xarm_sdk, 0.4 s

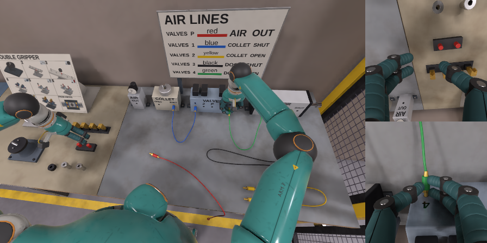R 592 -272 62, 5 1 -100, -5 100 1, 4, tips 0 -11 145, 12 10 145, -12 10 146. L 349 321 159, 8 -1 -100, 16 99 0, 40, tips 0 29 145, 12 -28 147, -12 -28 146. Base. Camera 106 -171 732, 51 14 -85, 13 -99 -8
right.set_servo_cartesian([591.6, -271.8, 62.0, 179.3, 2.8, -177.3])
right.set_gripper_position(28)
right.move_thumb(0.0, -11.2, 145.5)
right.move_index(11.5, 9.6, 145.3)
right.move_middle(-11.5, 10.4, 146.0)
left.set_servo_cartesian([349.0, 320.6, 159.3, -179.9, 4.9, 170.6])
left.set_gripper_position(268)
left.move_thumb(0.0, 29.0, 145.2)
left.move_index(11.5, -27.9, 146.6)
left.move_middle(-11.5, -27.9, 146.5)
base.move(0.0, 0.0, 0.0)

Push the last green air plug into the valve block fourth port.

right.set_servo_cartesian([592.0, -271.8, 61.4, 179.3, 2.8, -177.3])
right.set_gripper_position(0)
right.move_thumb(0.0, -7.3, 144.0)
right.move_index(11.5, 6.8, 144.3)
right.move_middle(-11.5, 7.6, 145.0)
left.set_servo_cartesian([349.3, 320.6, 159.2, -179.9, 4.9, 170.6])
left.move_thumb(0.0, 29.1, 145.2)
left.move_index(11.5, -28.4, 146.5)
left.move_middle(-11.5, -27.6, 146.4)
